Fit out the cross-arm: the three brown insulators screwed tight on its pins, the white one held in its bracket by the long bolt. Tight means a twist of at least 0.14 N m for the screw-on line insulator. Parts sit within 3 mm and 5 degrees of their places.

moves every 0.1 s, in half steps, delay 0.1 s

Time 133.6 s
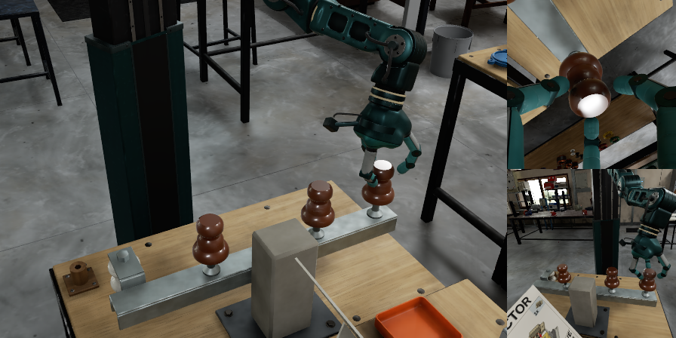C534 R566658484514596524548472583055t500464652i531518652m469518652e519585529

R504500502500392498500
R504500500500396498500
R502502500500416500500
R502500498500442500500
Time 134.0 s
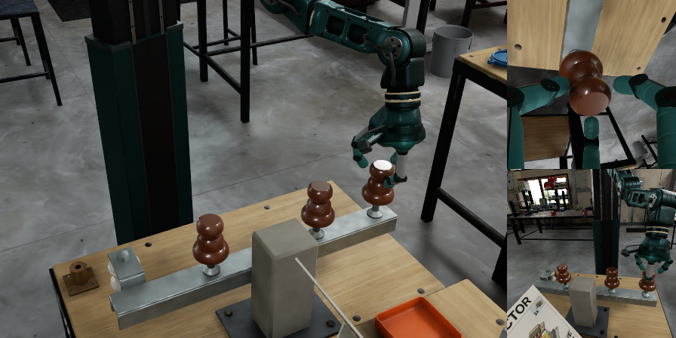C534 R566658485492596527472472592055t500464652i531518652m469518652e519586530

R500500500500470498500
hold
hold
hold
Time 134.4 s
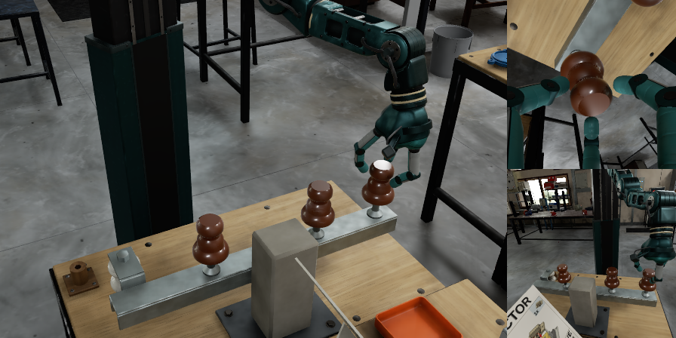C534 R567658484485596523448472581055t500464652i531518652m469518652e518586530

Rt500502500i498499500m502499500
Rt500507500i493496500m507496500
Rt500511500i490494500m510494500
Rt500504499i494496498m506497498
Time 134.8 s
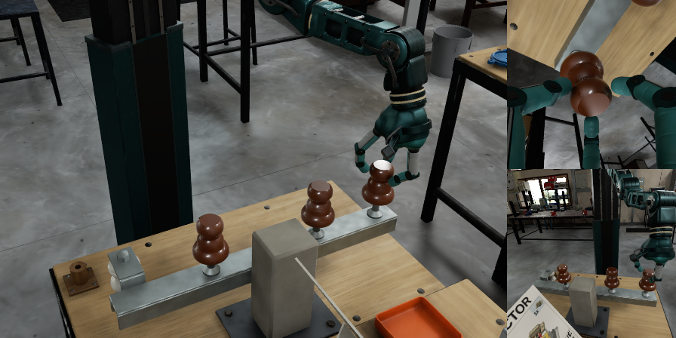C534 R566658484486596524448472581050t500467652i529517652m471517652e518586530

Rt500509496i487493494m512493495
Rt500517492i478488488m520489489
R500498500500504500500t500518493i478487489m520488490
R500498498500522500500
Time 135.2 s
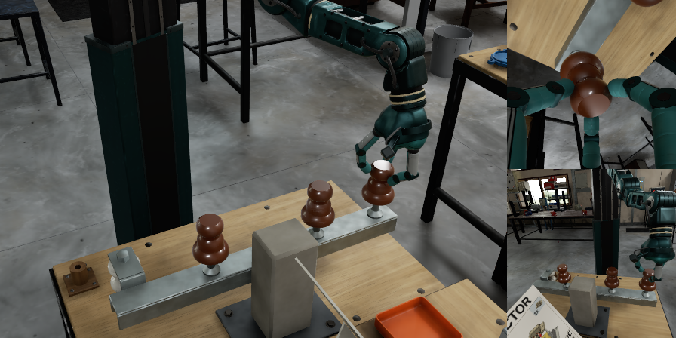C534 R566659484486596524449472581041t500470651i525514652m476514651e518586530

R498498498500546502500
R496498500500578502500
R494498501500602500500
R494498501500612500500
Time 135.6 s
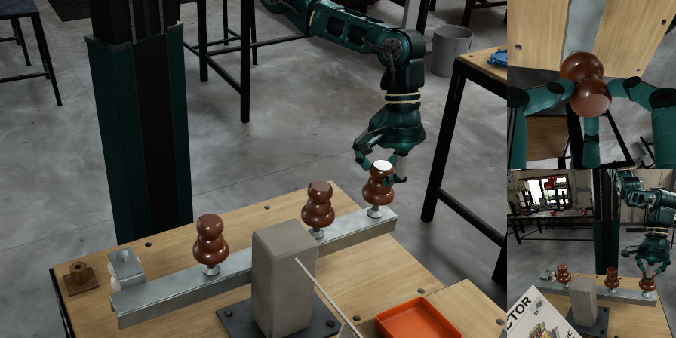C534 R566659484494596527480472594041t500470651i525514652m476514651e519586530

R494498503500612502500
R494498505500612502500
R496498504500614500500
R497498506502612500500
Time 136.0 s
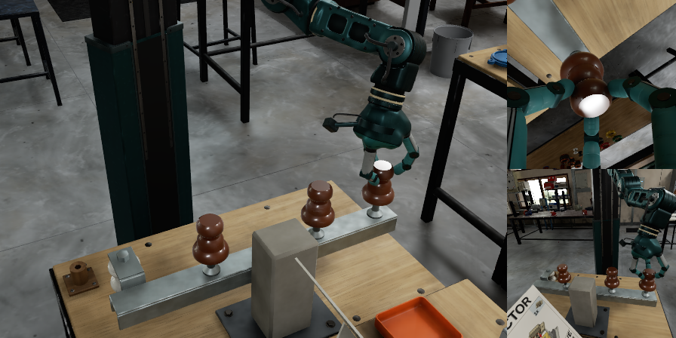C534 R566659484519596520566473570041t500470651i525514652m476514651e519585529

R499498506502612500500
R499498506502612500500
R501498506500612500500
R501498506502612500500
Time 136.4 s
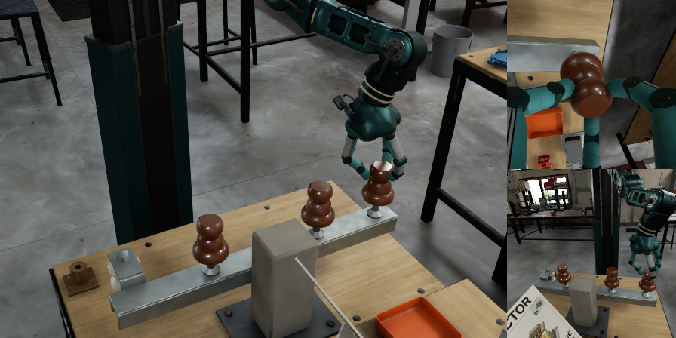C534 R566659484528596498596472495041t500471651i525514652m476514651e520584529

R503498506502612500500
R505498506500612500500
R505498506500612498500
R504498504500612498500
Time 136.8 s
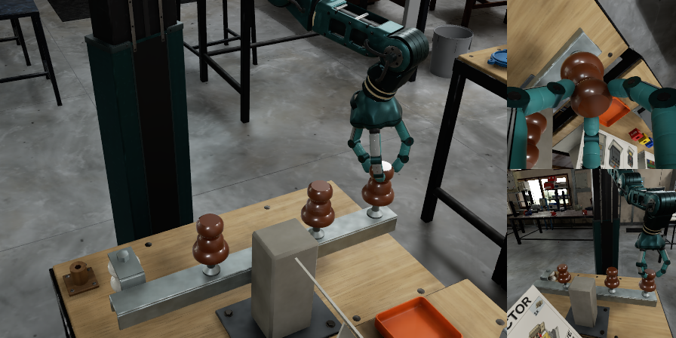C534 R566659485516596477559472424041t500471651i525514652m476514651e520582528

R506498501500612498500
R506498501500612498500
R506498499500614498500
R506498497500614498500
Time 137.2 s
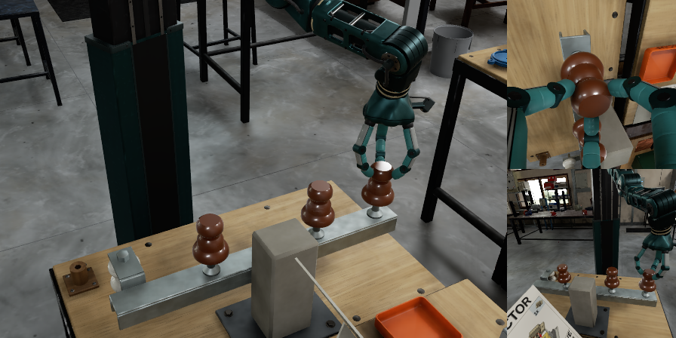C534 R566659485494596473481472406041t500471651i525514652m476514651e520583528

R504498498498612498500
R504498496498612498500
R504498496498614498500
R502498496498612500500
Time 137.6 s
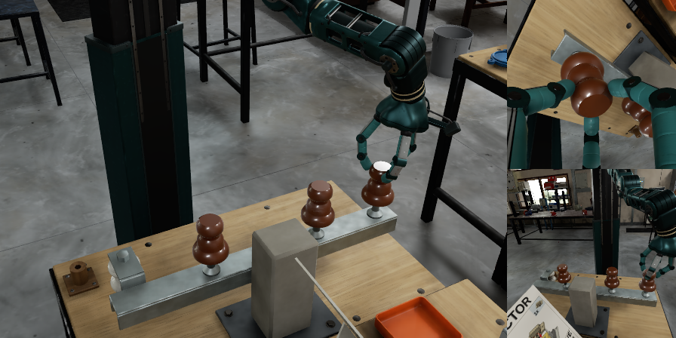C534 R566659485476596487416472454041t500471651i525514652m476514651e519584529

R500498496498610500500
R500498496498600500500i478486489m520488490
R500498496498586500500
R498498498498566500500
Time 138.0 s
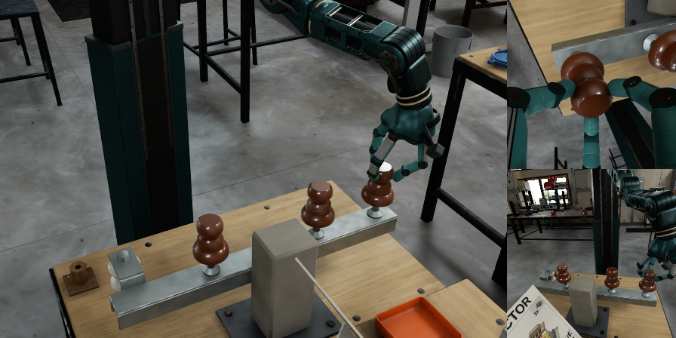C534 R567659485474596509408472527041t500471651i525515652m476514651e518585529

R498498498498546500500
R500498500498524502500
R500498500498510502500
hold
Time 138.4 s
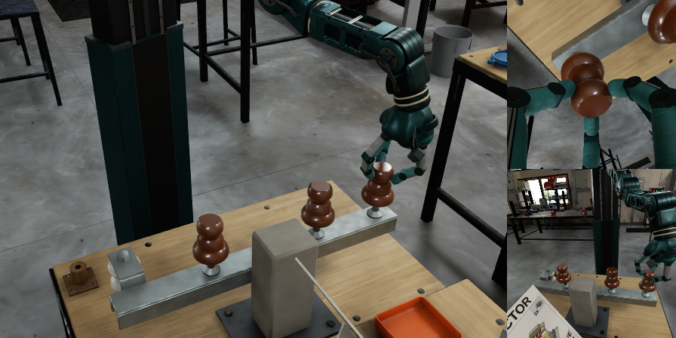C534 R567659484478596515419473552041t500472651i525514652m475514652e518586529

hold
Rt500508497i489493495m511494495
R500498502500502502500t500499500i499500500m501500500
R500496502i501500500m499500500
R498492500500500502500t500498500i501500500m499501500
R498474500t500498500i501500500m499501500
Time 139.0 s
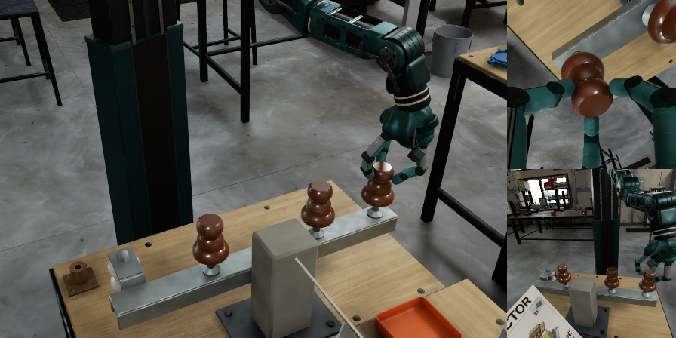C534 R567659484478596515419473552044t500470651i527515652m474515652e518586529

R496452502t500498500i501501500m498501500
R493438511498500500500t500491500i507504500m492505500
R487436524t500486501i512507500m487507500
R480444536498500498500t500486501i512507500m487507500
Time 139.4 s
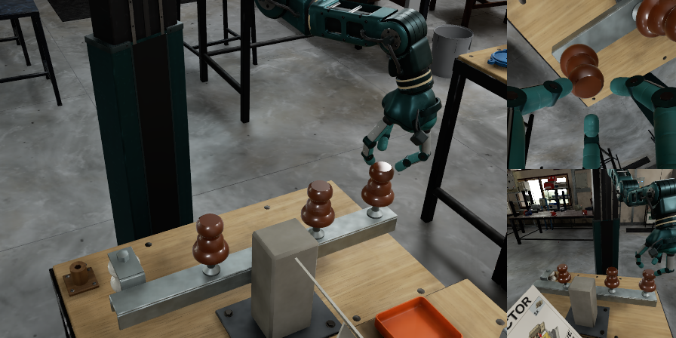C534 R567651485477596514418473551048t500468652i528516652m472516652e517590531

R475454545496500496500
R477468543i505503500
R483478532500500500500i502501500
R492490515500500500500
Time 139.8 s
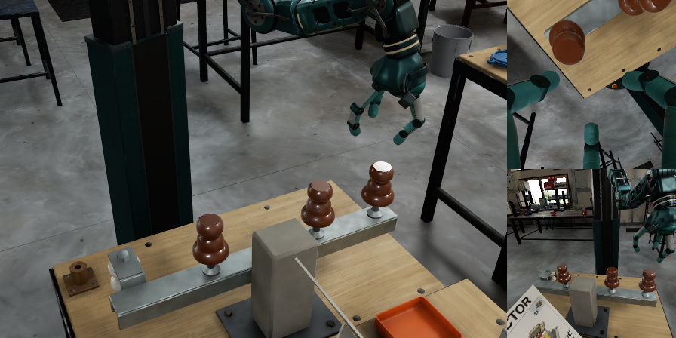C534 R562639494480597511418477552078t500452653i541523652m459524652e512599538

hold
hold
hold
hold
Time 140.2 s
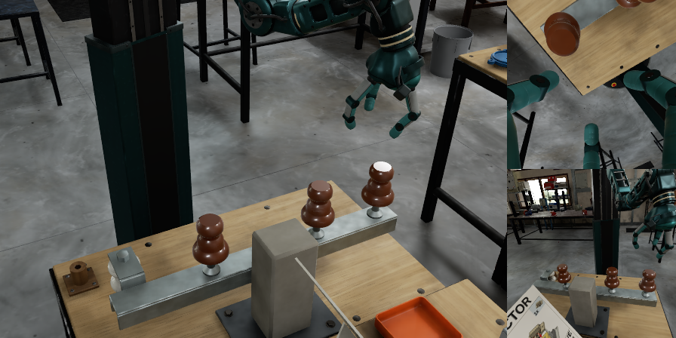C534 R561638496481597511418478552079t500452653i541524652m459524652e511601539

hold
hold
hold
hold
